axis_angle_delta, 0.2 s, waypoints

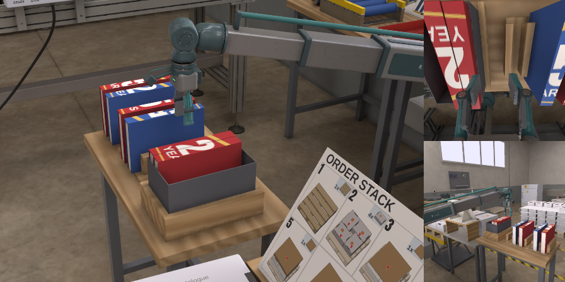R 849 -239 226, 1 -1 -100, 0 -100 1, 48. Camera 1401 1028 935, -39 -78 -50, -90 45 1

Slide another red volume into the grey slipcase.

position: -0.1 -7.5 0.0; rotation: 0.13 0.99 0.02 0.5
